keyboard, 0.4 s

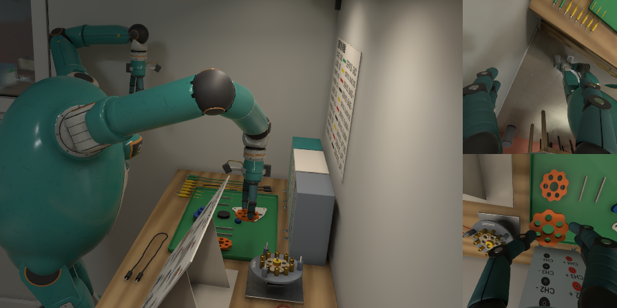R 89 560 1220, 0 99 -11, -3 11 99, 56, tips 0 -14 147, 12 53 147, -12 66 147. L -315 393 1761, 0 100 0, 34 0 -94, 126, tips 0 75 145, 12 -74 147, -12 -74 147. Base. Camera 691, 2 31 95, 100 -7 0

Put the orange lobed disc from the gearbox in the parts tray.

R> a41 f45 w83 q21 x15
